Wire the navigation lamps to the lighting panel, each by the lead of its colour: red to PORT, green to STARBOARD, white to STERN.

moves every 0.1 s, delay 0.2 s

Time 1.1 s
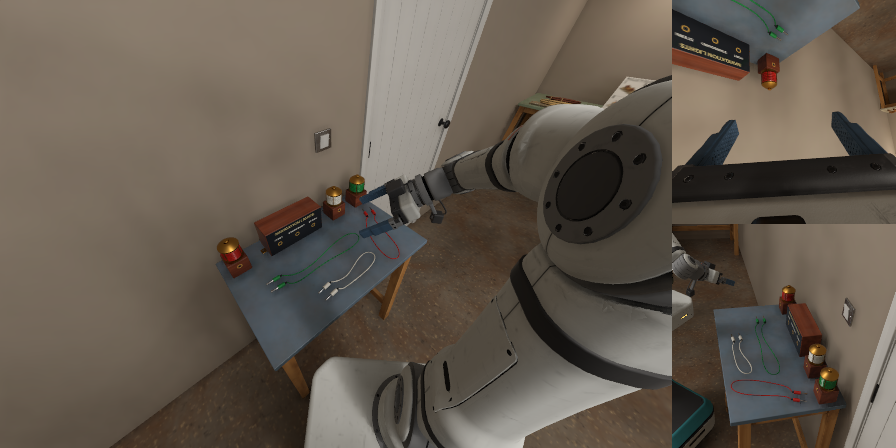C545 R516595354419559505493498400110e542518271

hold
B504500496
B514500486
B524499472
B529499462
B528500460
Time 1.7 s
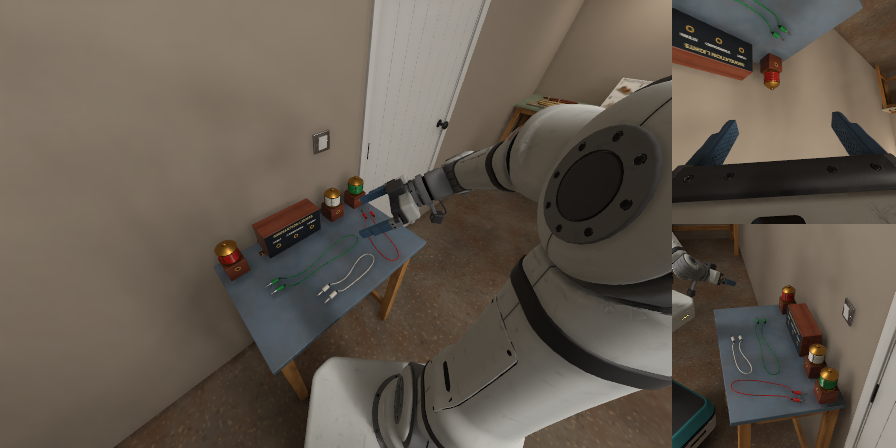C545 R516595354419559505493499400110e542518272

R500499498 B520499467
hold
R500499498
hold
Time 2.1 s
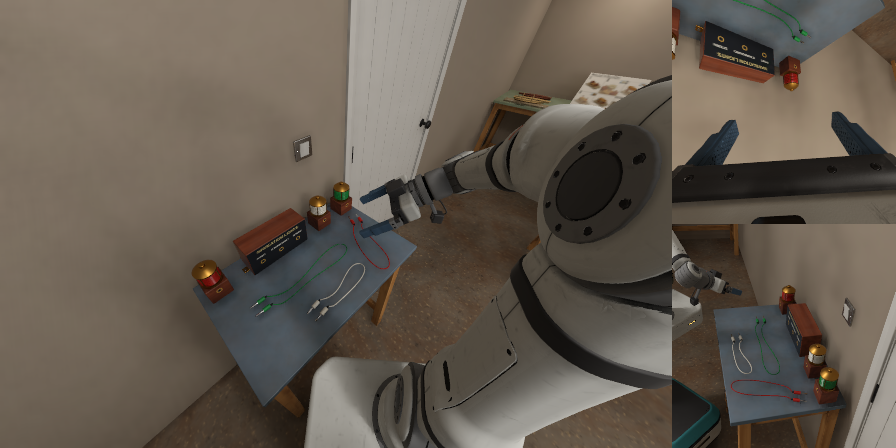C545 R517596354419559505493498400110e542518271

hold
hold
R500501500 B500500500
R500503499e500504500
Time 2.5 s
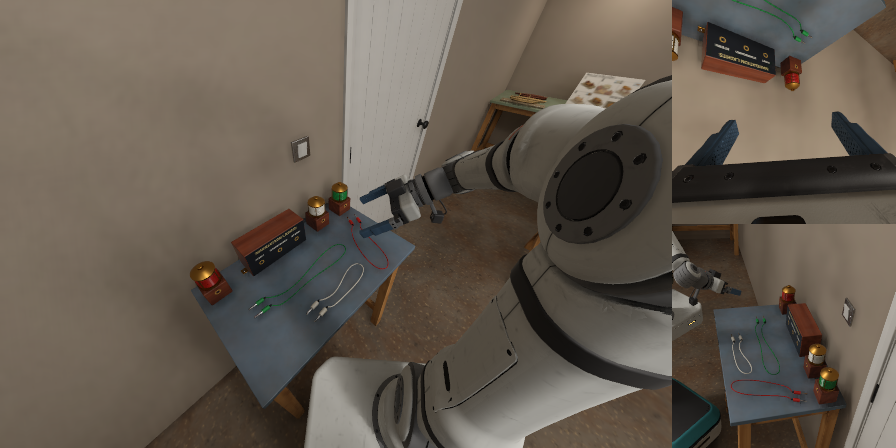C545 R516595354419559505493498400110e542518271

R500509500e500510500
R500515501e500516500
R500520500e500519500
R500524499e500521501
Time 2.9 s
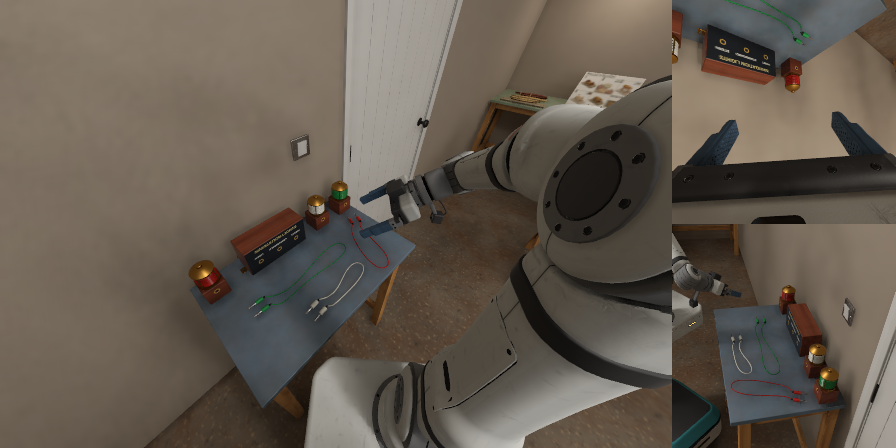C545 R516596354419559505493498400110e542517271

R500526500e501521503
R500523500e501521502
R500521500e500520500
R500518500e500520499
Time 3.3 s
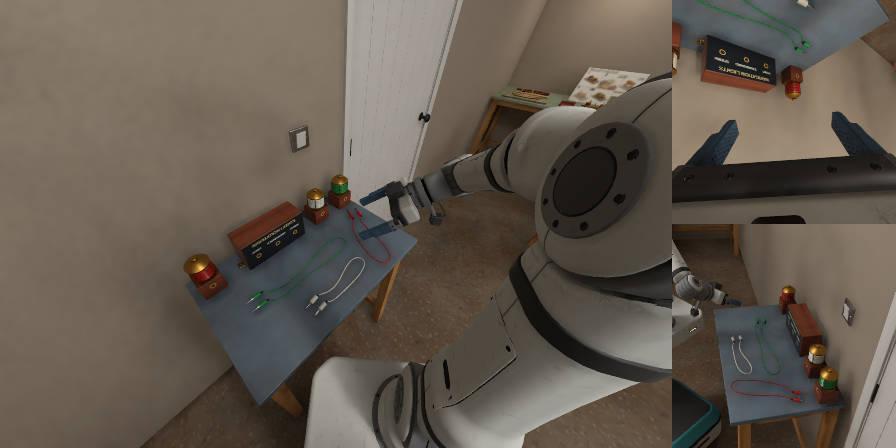C545 R516597354419559505493498400110e543517272

R500519500e500520500
R500519500e500520499
R500520500e500521500
R500521500e500521500
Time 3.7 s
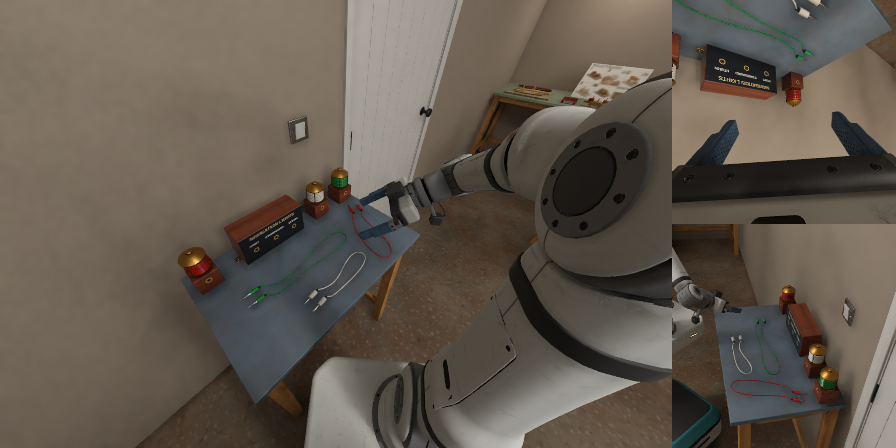C545 R516597354419559505493498400110e543518272

R500522500e500521500
R500521500e500521500
R500520500e500521500
R500519500e500521499
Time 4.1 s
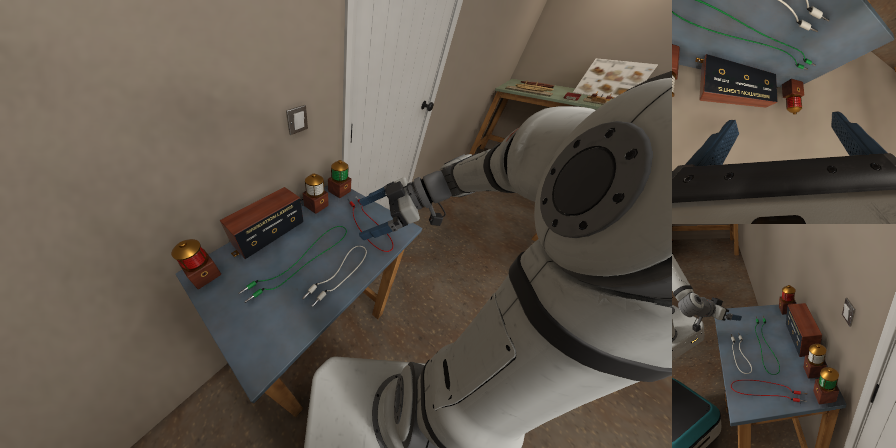C545 R516597354419559505493498400110e543517272

R500520500e500521499
R500520499e500521499
R500521500e500521500
R500521500e500521500
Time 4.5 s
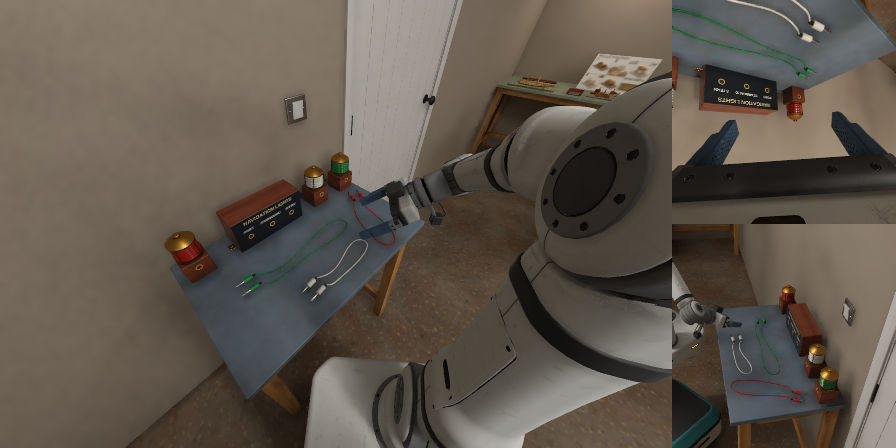C545 R516597354419559505493498400110e543518272

R500518500e500521499
R500513500e499520496
R500508500e499513497
hold
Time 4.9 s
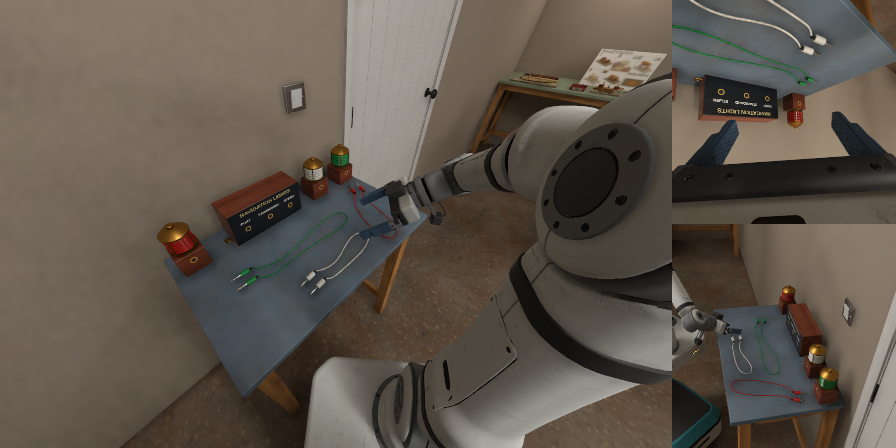C545 R516595354419559505493498400110e542517272

hold
R499499500503497498500
R498498499507494496500
R496496499511490494500
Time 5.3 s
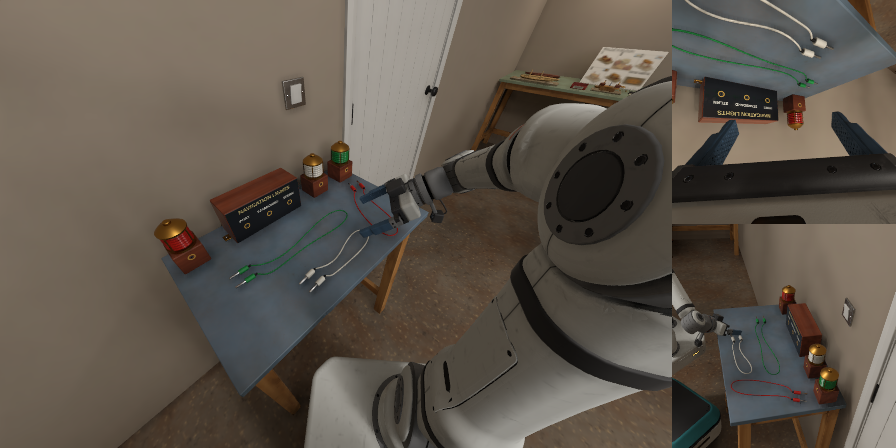C545 R516595354420560504496502400110e542518271

R495494499515486492500
R494493499519481490500
R493491498522478489500
R493490499524476488500
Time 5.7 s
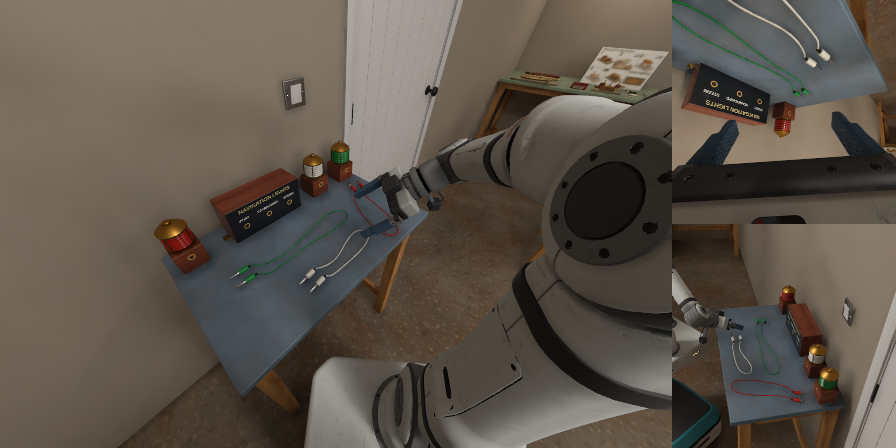C545 R514593353426568503516521404110e541518268

R493490499524475488500
R493491499524475488500
R493490500524475489500
R493489500523474489500
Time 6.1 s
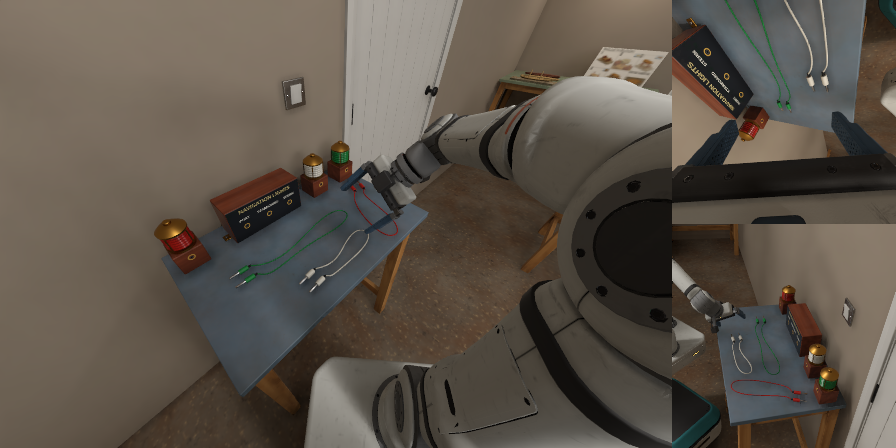C545 R511588352440580505558548434110e540518262

R493489501522474488500
R492490501522474488500
R492490501522474489500
R492490501522473489500
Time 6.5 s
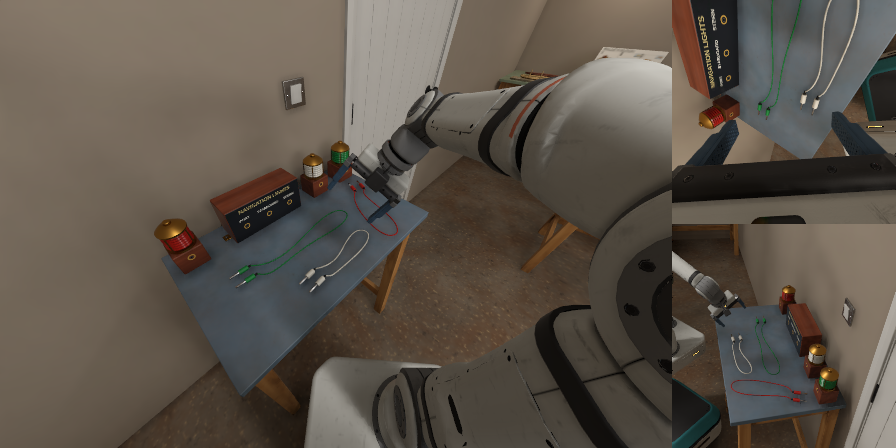C545 R508584352452587512585549480110e540518256

R492490501522473489500
R492489502521473488500
R492488502521474488500
R492489502520475489500
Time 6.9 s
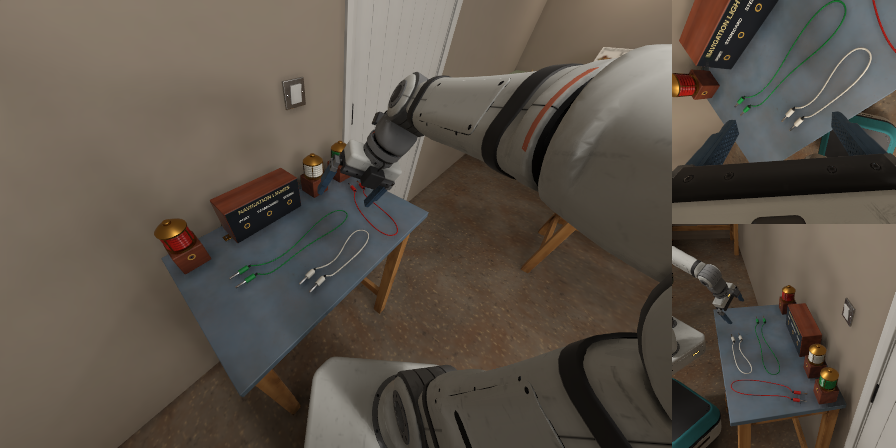C545 R505580353460589521590535525110e542519251

R493490500518477489500
R494492501515481491500
R495493501512485493500
R497495501508490495500
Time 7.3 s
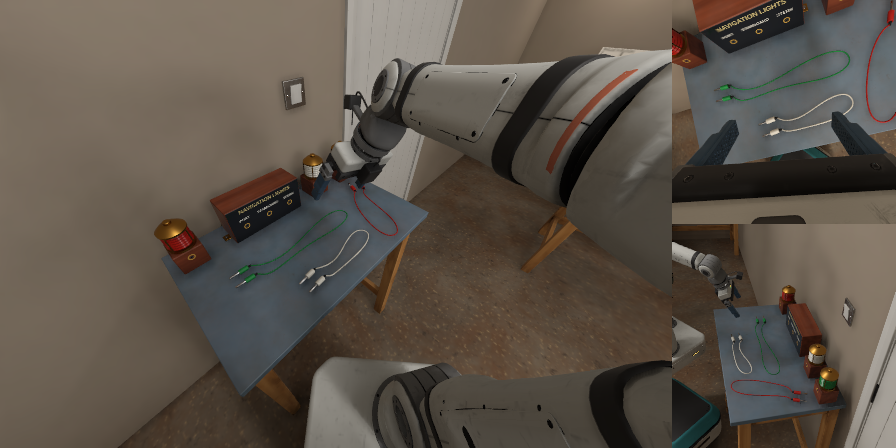C545 R502576353465588532579509561110e544519247

R498497501505493496500
R499499501503497498500
hold
hold
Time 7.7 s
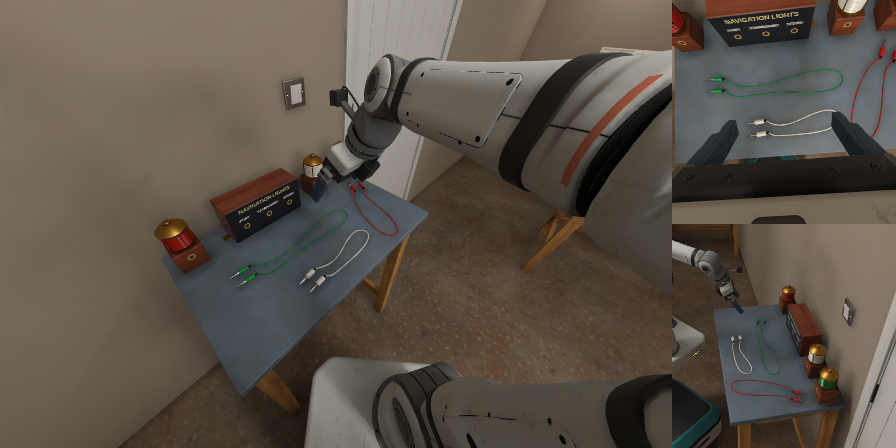C545 R501575354466587536572499570110e545520246

hold
R494505499500496500460
R486511498499491500460
R477518497499485500460
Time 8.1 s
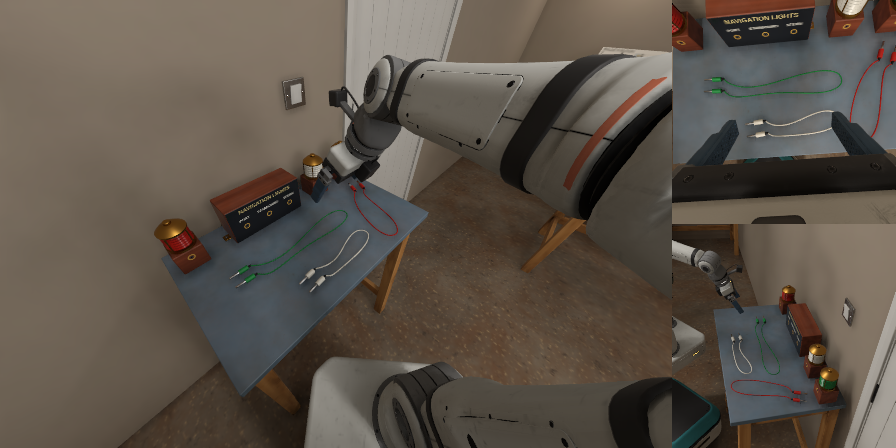C545 R500576354465587535569499572106e545520246

R470522496499480499460
R462528494499475499460
R456532493499471499460
R454534493500469499460
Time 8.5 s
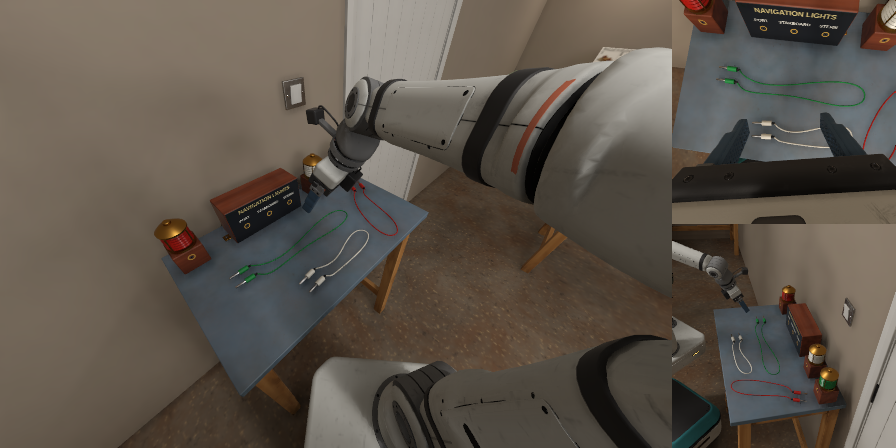C545 R488585352458588523547499588074e543518255

R453533492500469499464
R453535493500469499500
R453536494500468499500
R454537494500468498500
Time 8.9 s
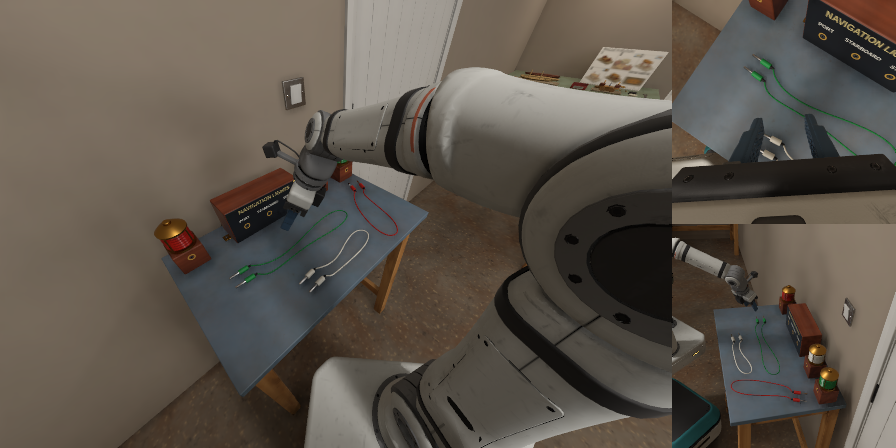C545 R468600350454589503503499600038e535519273

R454537493500469499500
R457537493500471499500
R461536494501474499500
R468532496501480500500
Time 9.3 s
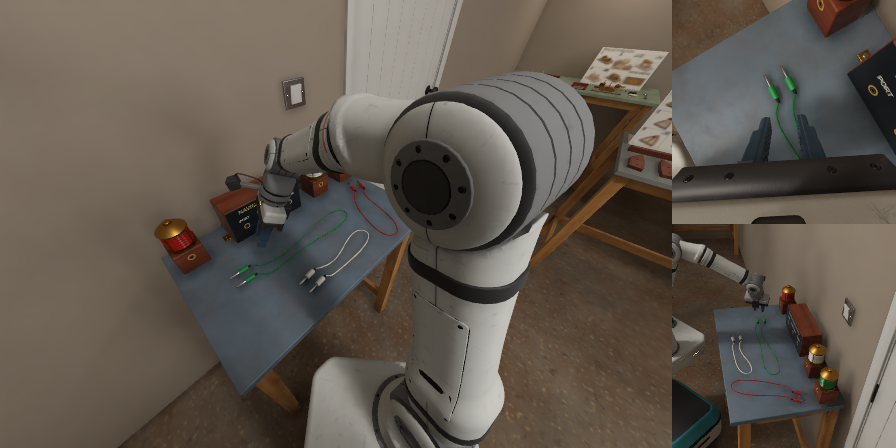C545 R446618348462590481453499589029e519524291

R476527497500486500500
R484520497500491500500
R489514497500495500500
R495506499
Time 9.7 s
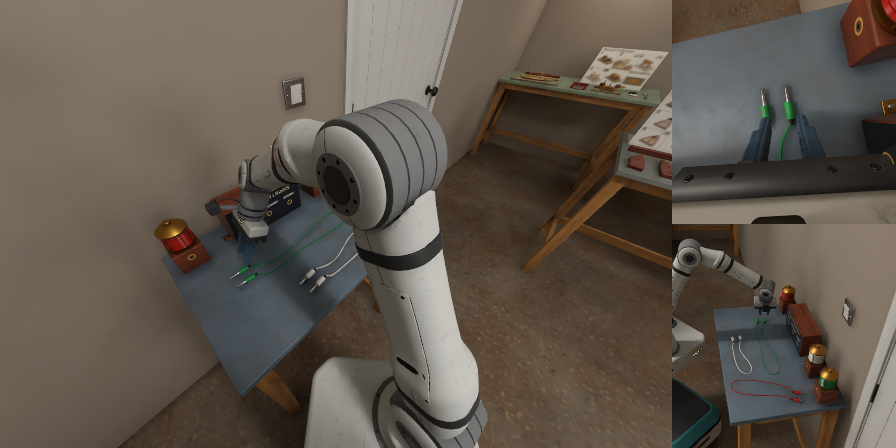C545 R437628347467591474438499578029e508531300

hold
hold
hold
R499505500501497501500
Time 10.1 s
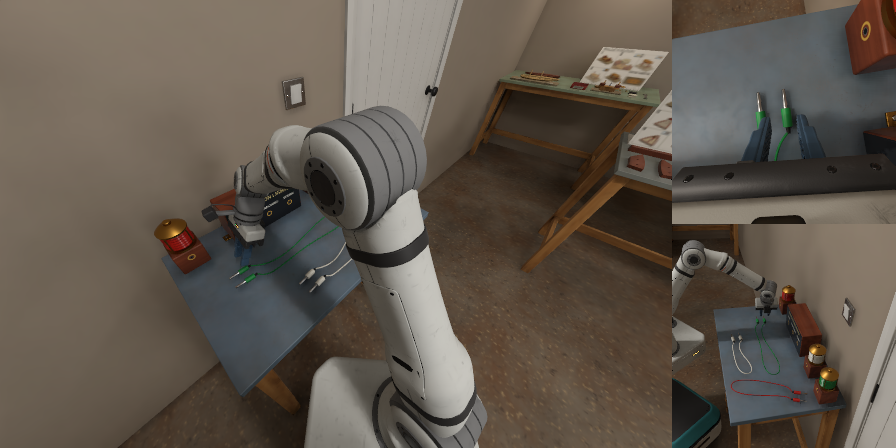C545 R436630347467591473436499577029e507532301

R498510500501494501500
R497515500500494500500
R497519500500495500500
R498519500500497500500
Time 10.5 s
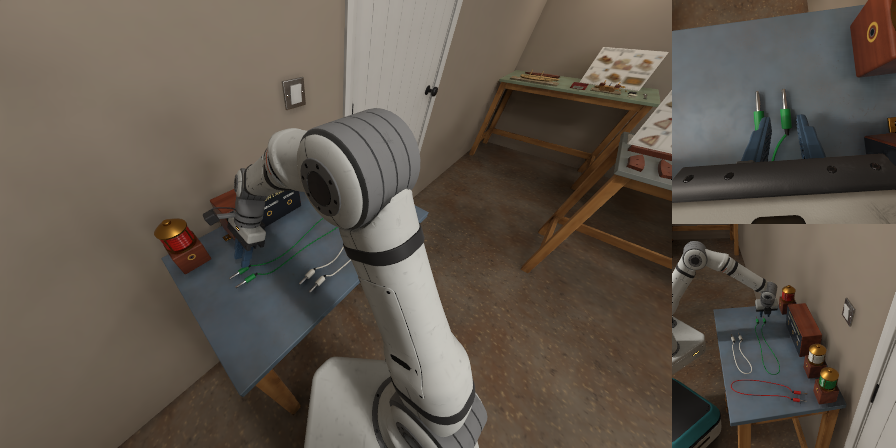C545 R435635347468590472431499572029e505533303

R500516499
R501512499
R501508500
hold
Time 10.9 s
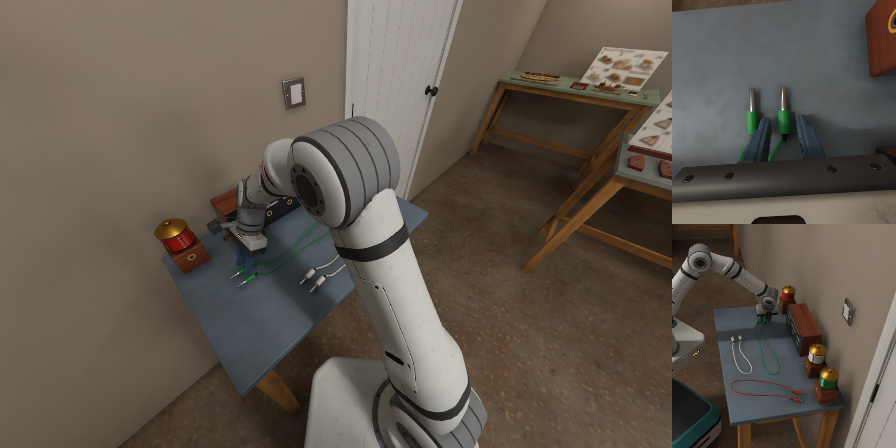C545 R435641347469590471430498571029e502536305

R500501500
R500500499500500500471
hold
hold
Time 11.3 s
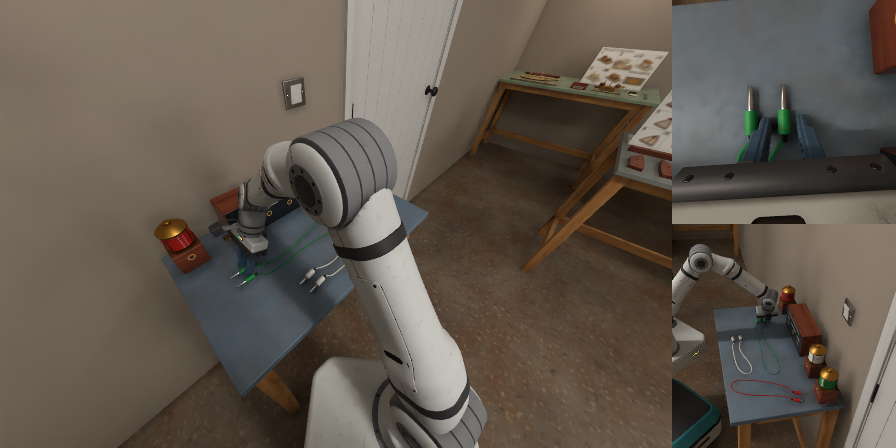C545 R435642346469590471430498571025e502536306

hold
hold
hold
R500499500
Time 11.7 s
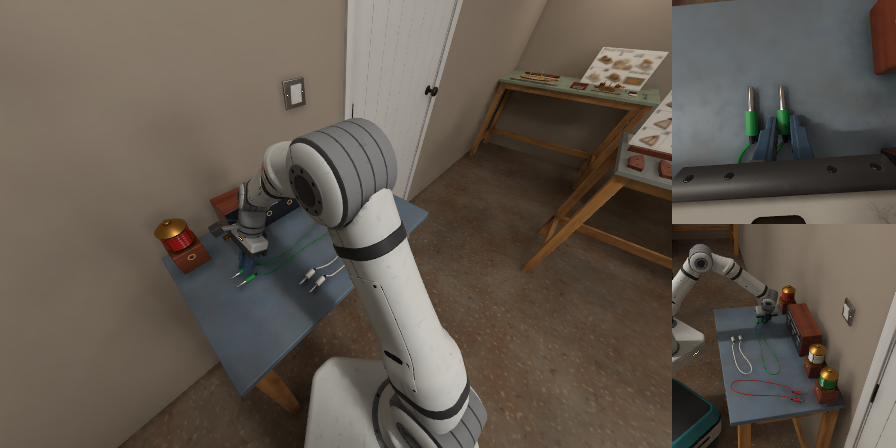C545 R435642346469590471430498571014e502536306

R500495500
R499489500
R500483501
R500479501
R500480500
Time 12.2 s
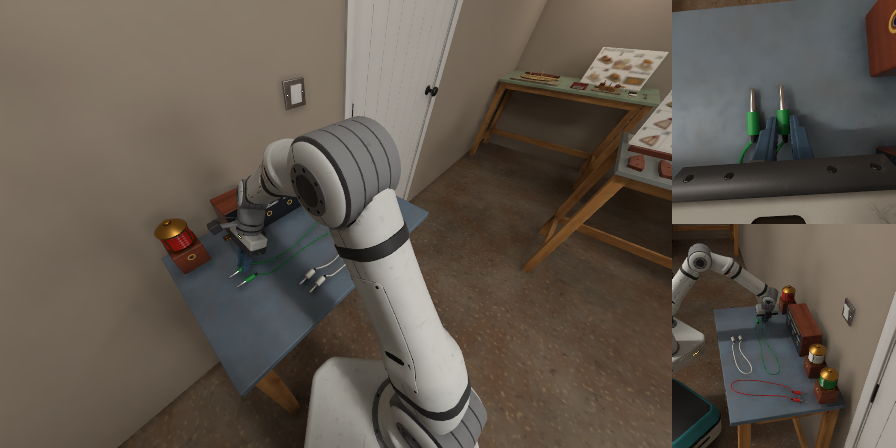C545 R435638347469590471430498571014e503535304

R500485500
R500492500
R500497500
hold
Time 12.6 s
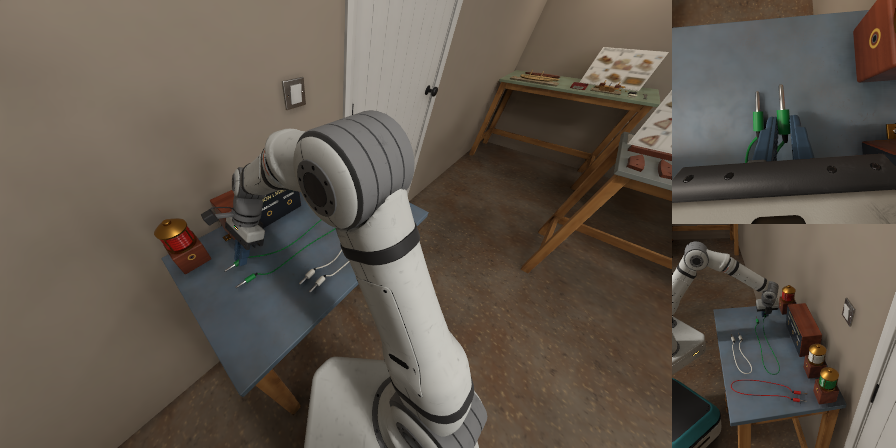C545 R435631347469590471430498571014e505533302

hold
R502499503500503500500
R504497507500507500500
R506496511500512500500
R507496513500517500500
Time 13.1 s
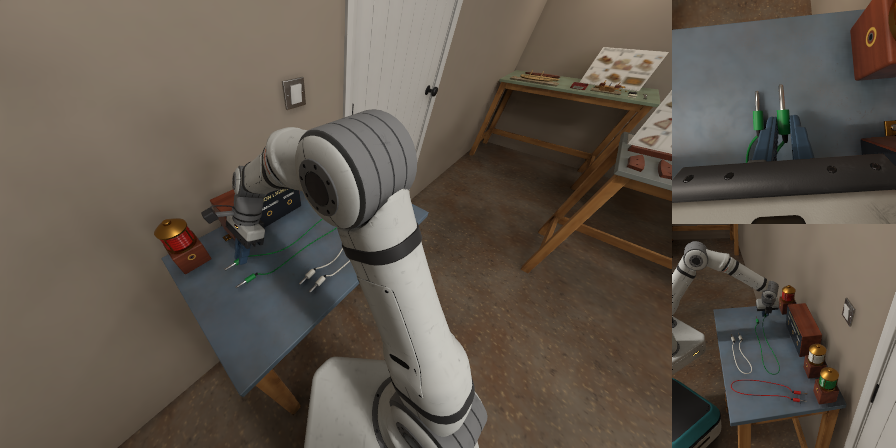C545 R435631348467590473433498575014e506533302

R510496515500522500500
R514495517500526500500
R516497518500528500500
R516498518500528500500
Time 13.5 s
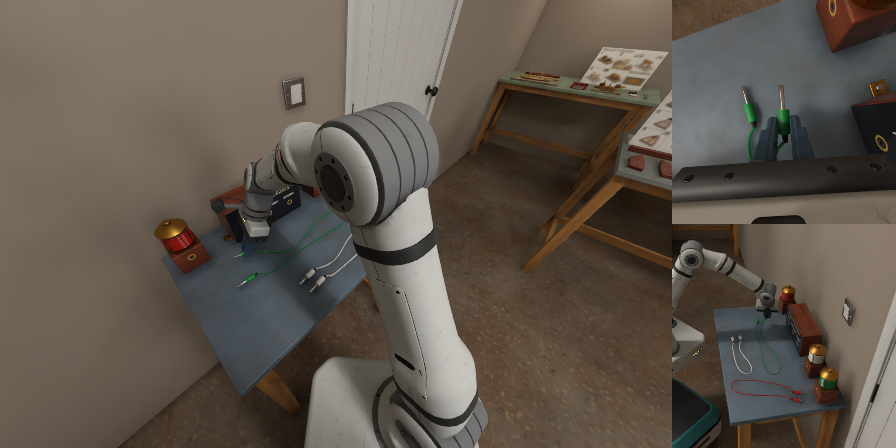C545 R440629354460590484460499592014e511530300

R517499518500528499500
R519499518500529499500
R519500518501529500500
R518500518501529500500
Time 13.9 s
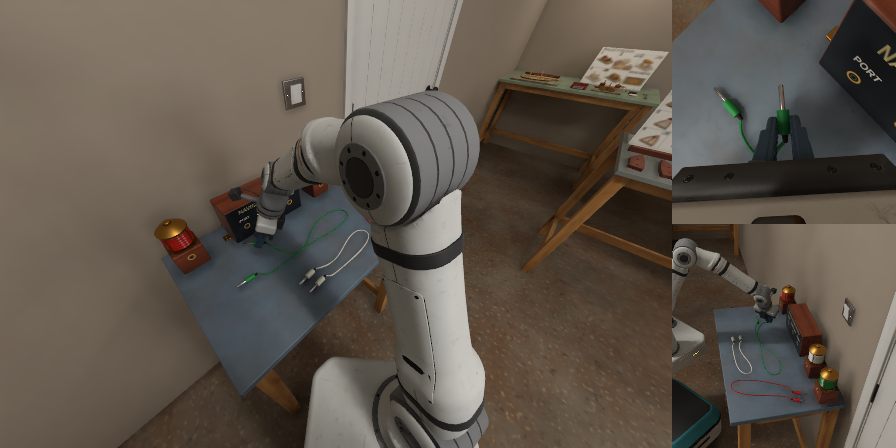C545 R448628361458591501502499600014e516527297

R517500519500529500500
R517500520500528500500
R516501522500526500500
R512503524500524499500
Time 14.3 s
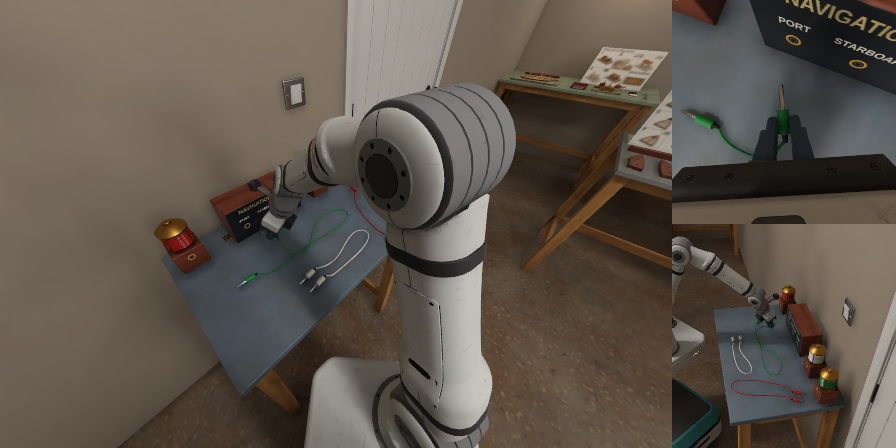C545 R455629369462590519543499590014e519525294

R506504525500520499500
R502505523500515500500
R499504518500510500500
R497503512500505500500
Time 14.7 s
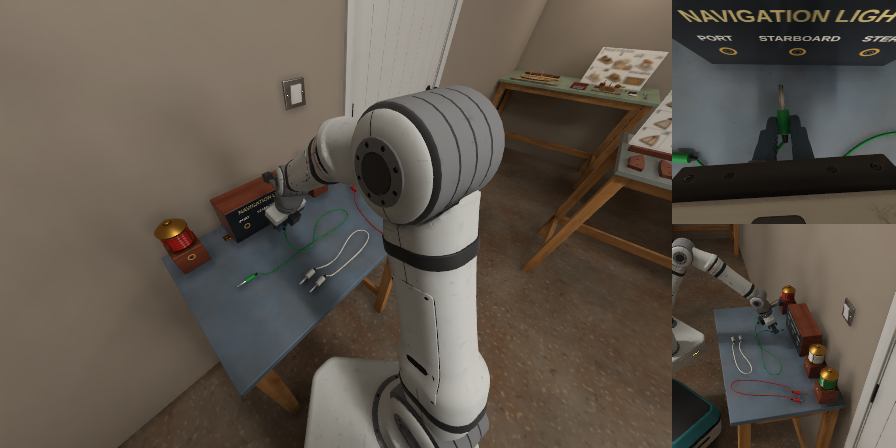C545 R458630379470591529568499573014e518527298

R497501506501502500500
hold
R500499500500500500500
hold
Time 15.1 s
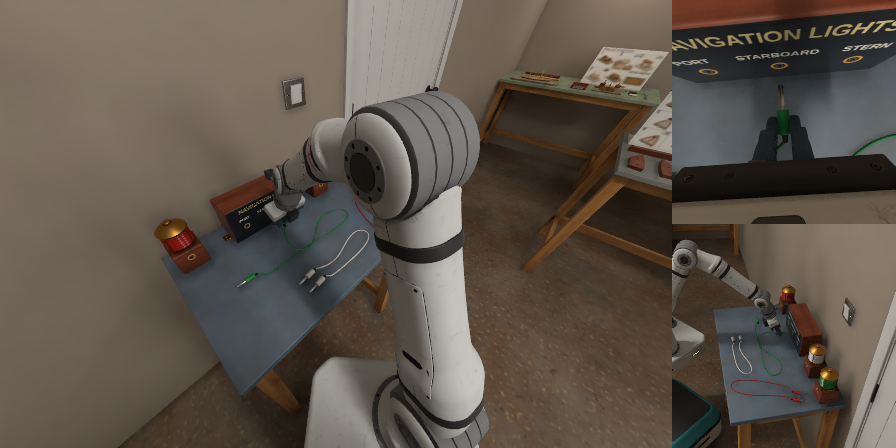C545 R457631382471590532572498570014e516528300

hold
R494501504
R490502509
R490502510
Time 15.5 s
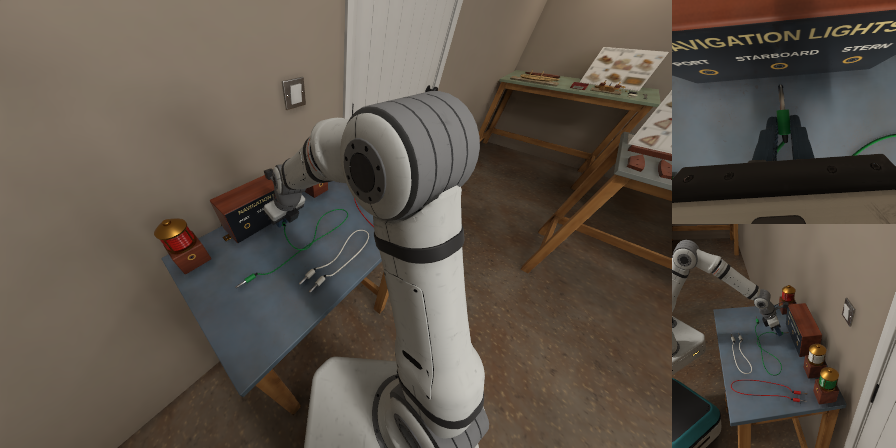C545 R456631383471591531572499570014e515529301

R492500508
R491499507
R490500509
R488501511
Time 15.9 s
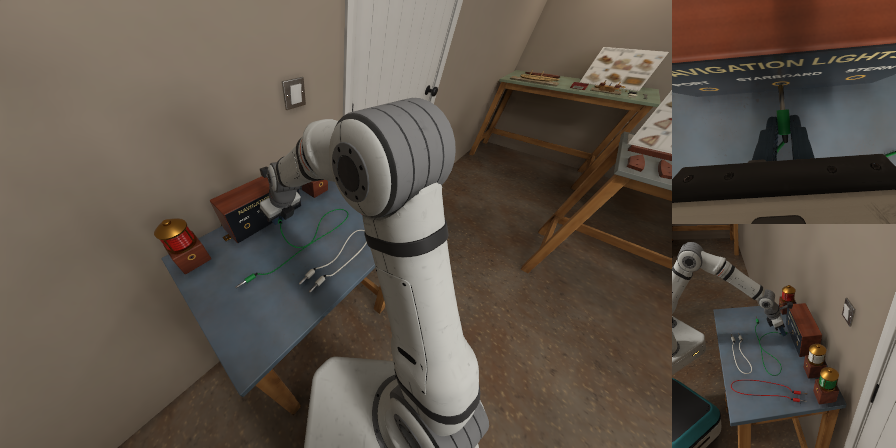C545 R452631387472591531572498570014e513531304

R489501510500500501500
R490501509
R490502510501500501500
R490502510
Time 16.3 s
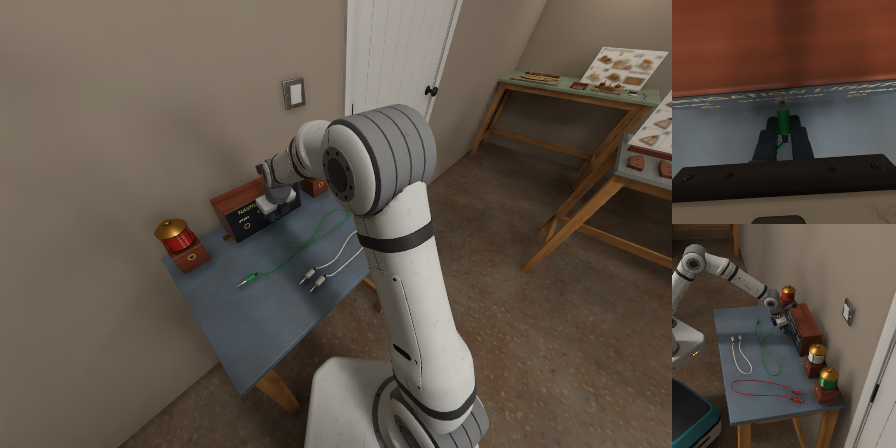C545 R448631391472591531572499569014e510533308

R490502509502500502500
hold
hold
R495501504501500501500
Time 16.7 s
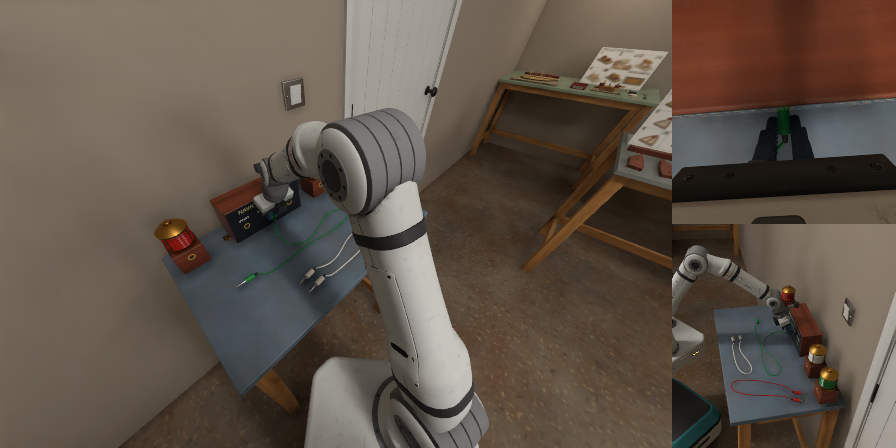C545 R447631392472591531572499569014e509534309

R498500501
R499500500501500501500
R500500499
R501500499
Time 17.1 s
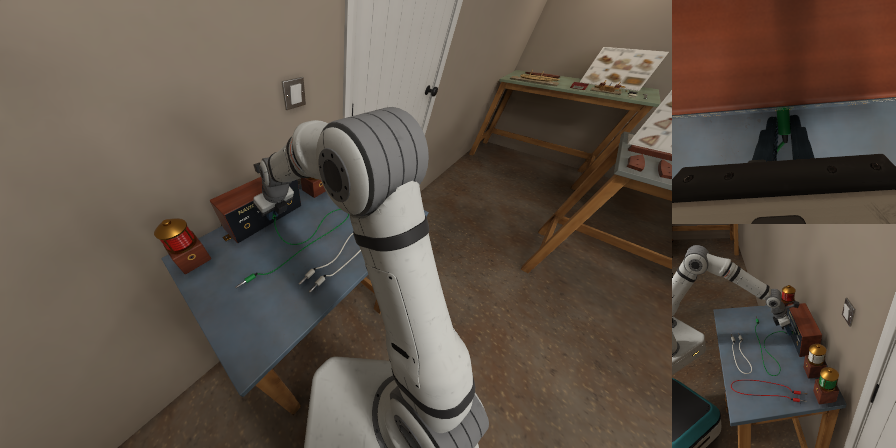C545 R448631391472591531572499569014e510534308

hold
hold
R501500499499500500515
hold
R501500499500500500500
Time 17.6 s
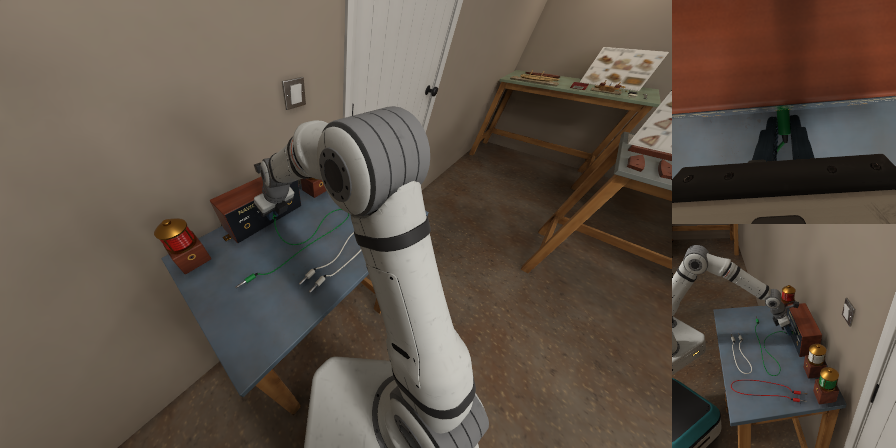C545 R448631391471590532572499569014e510534308

hold
hold
hold
hold
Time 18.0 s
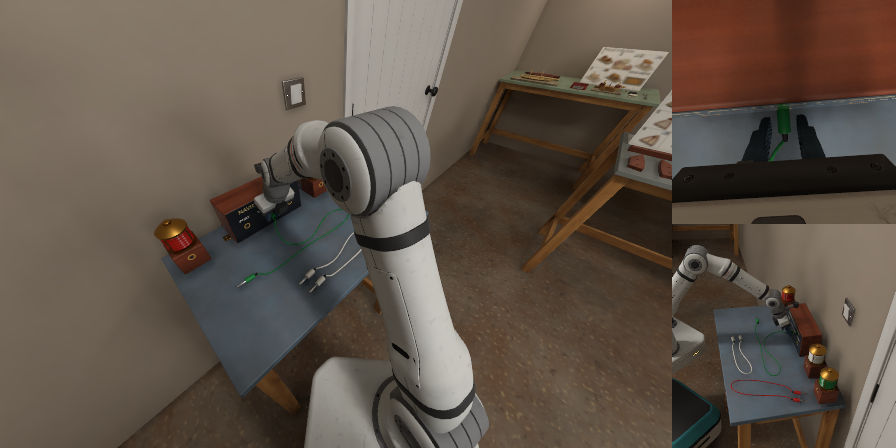C545 R448631391471591531572499569029e510534308

hold
R502493497
R506485493500498500500
R511478486500493500500
R515477480500487500500
R518483475500479499500
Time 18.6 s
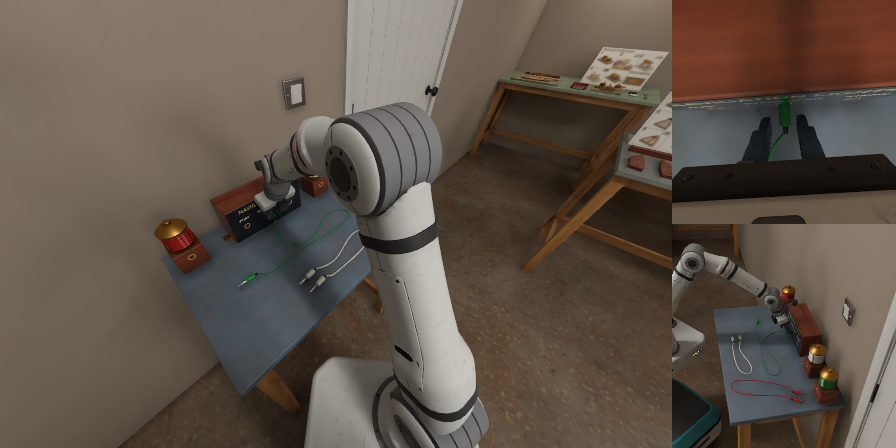C545 R451626388470591530569499573029e513531304

R520490472500473499500
R521495471499470500500
R521498471499469500500
R520501472500468499500
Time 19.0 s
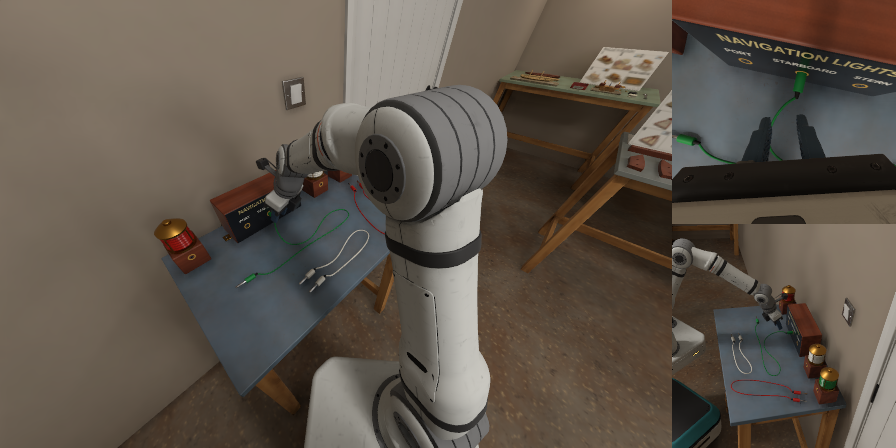C545 R459621377462591517538499593029e521526296

R520503472500468499500
R520503471500468499500
R520504471500468499500
R520506472500468499500
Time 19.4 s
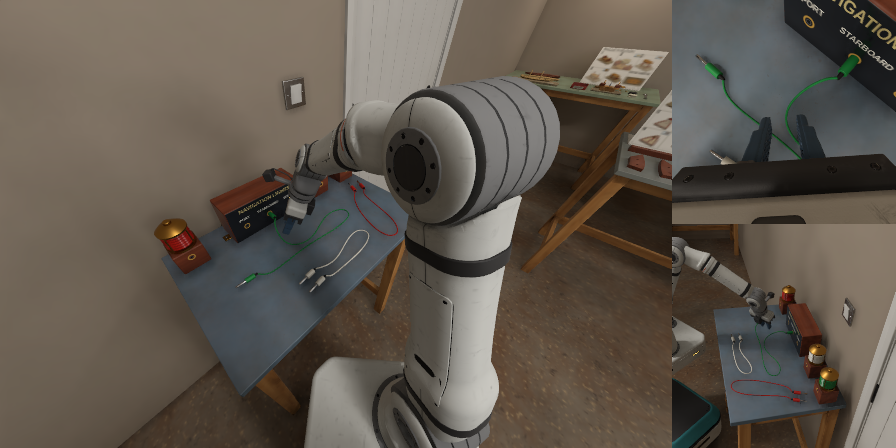C545 R468621365459591498491498600029e525524293

R521507473499468499500
R521508473499469499500
R520508474500472499500
R518508477500476500500
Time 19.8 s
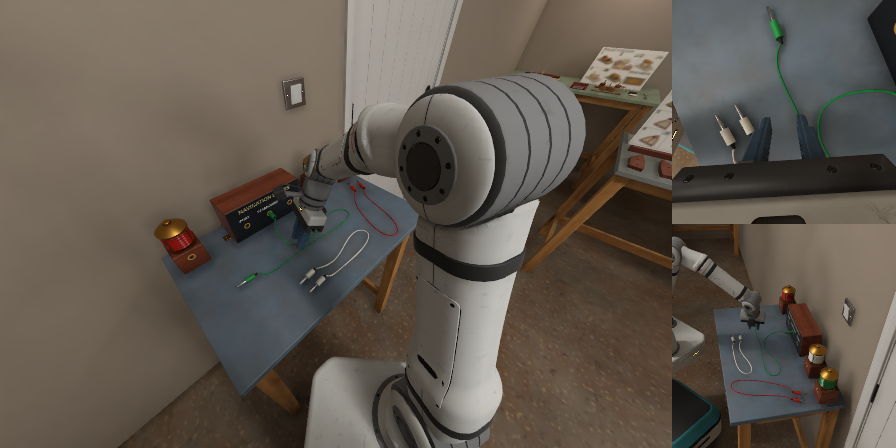C545 R478625352466591478443499582029e527523292

R516509480500481500500
R513510485500488499500
R509509490500494499500
R504505495
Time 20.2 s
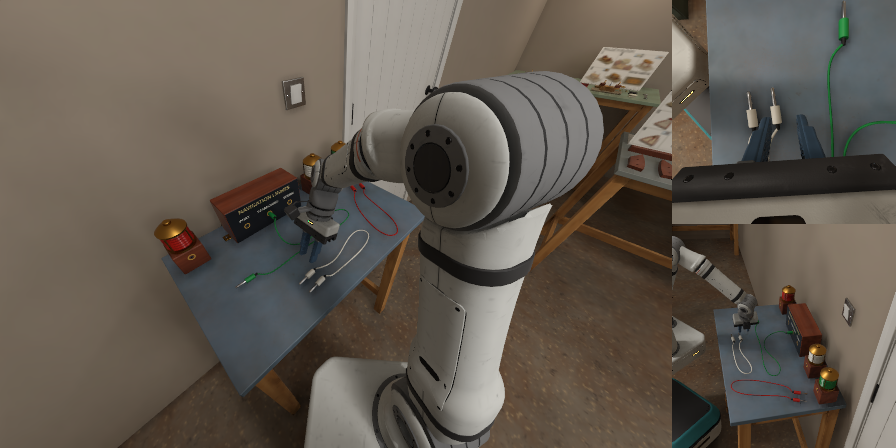C545 R484629345473592471425499566029e528523291

R501501499500499500500
R500500500
hold
R500501500
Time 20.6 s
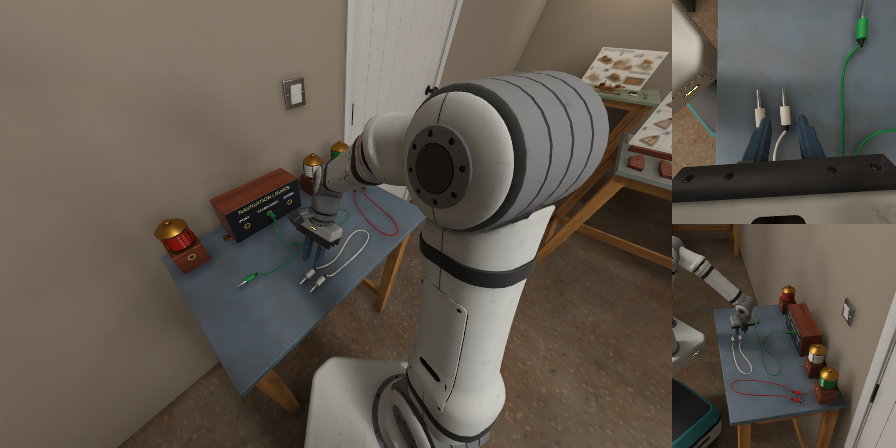C545 R484630344473592470423499564029e528523291

R498504498
R497509497
R497515497500499500500
R498520497
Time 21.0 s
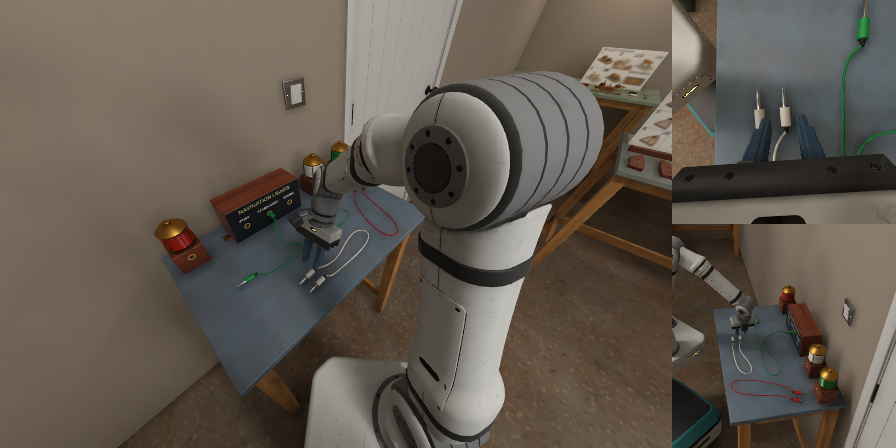C545 R484632344474592470423499564029e527523292

R499520498
R500517499
R500513500
R500509500
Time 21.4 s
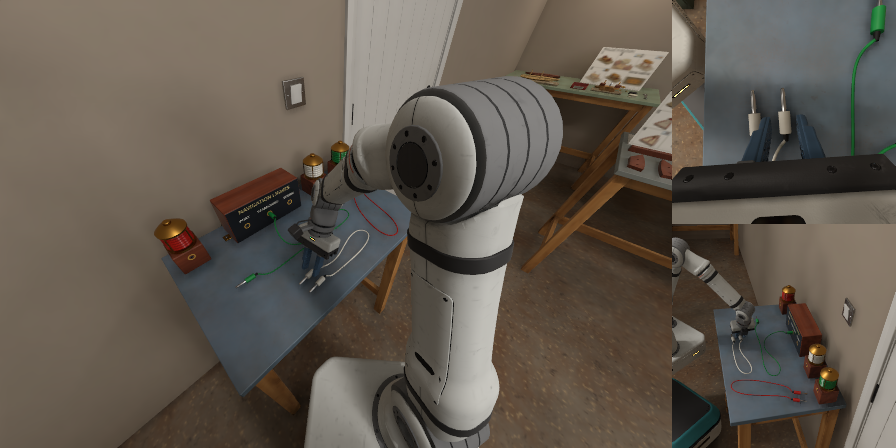C545 R483640343474592470423499564029e525525296

R500504500
hold
R500500500500500500471
hold
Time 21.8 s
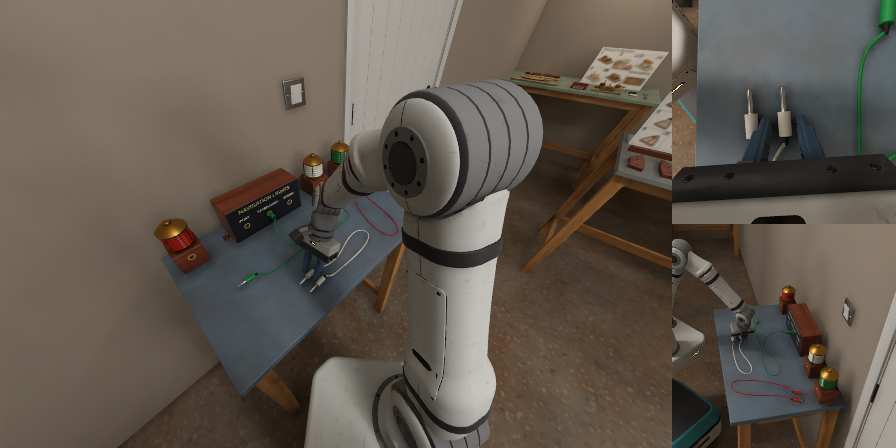C545 R483642343474592470423499564029e524525297

hold
hold
hold
hold
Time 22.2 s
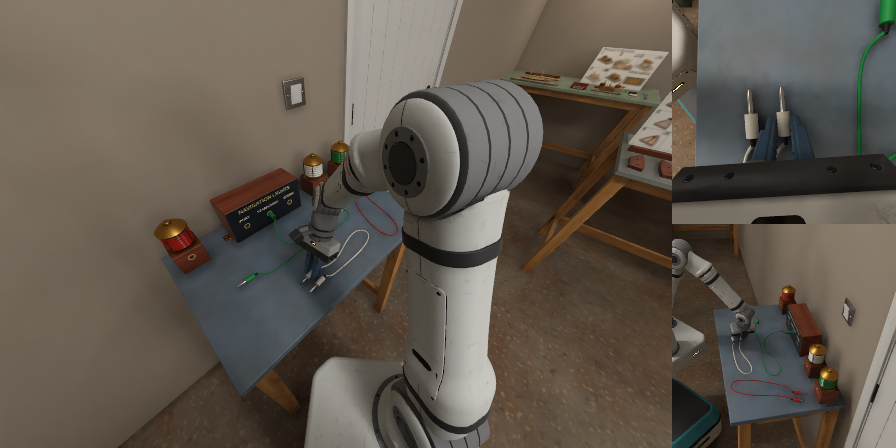C545 R483642343474592470423499564014e525525297

hold
R500495500
R500490499
R500483499
R500479500
R500480500
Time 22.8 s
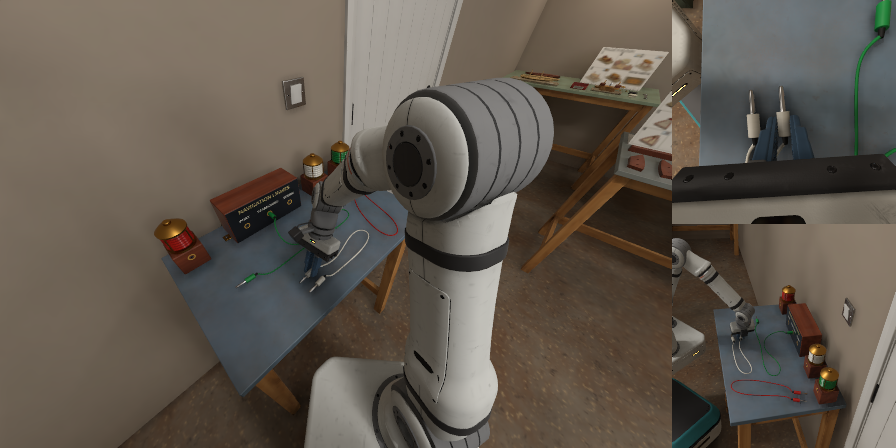C545 R483637343474592470423499564014e526524295

R499485500
R499492500
hold
hold
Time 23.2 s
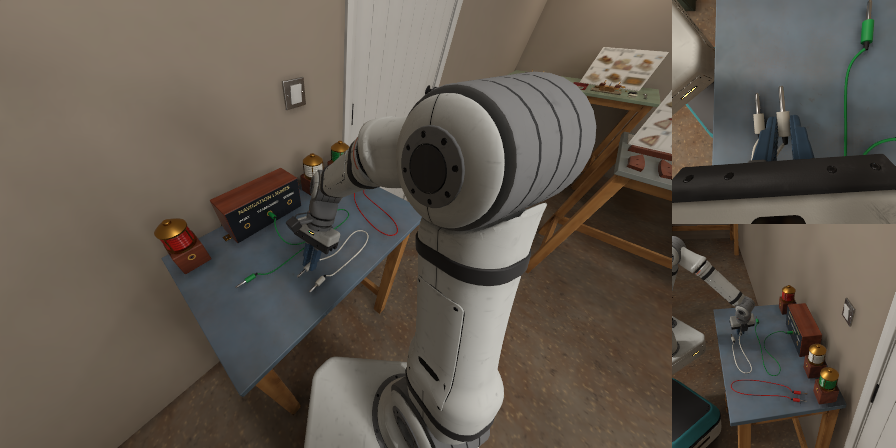C545 R483631343474592470423499564014e527523291

hold
R499498505500503500500
R498496510500508500500
R496494515500514500500
R496493520500519500500
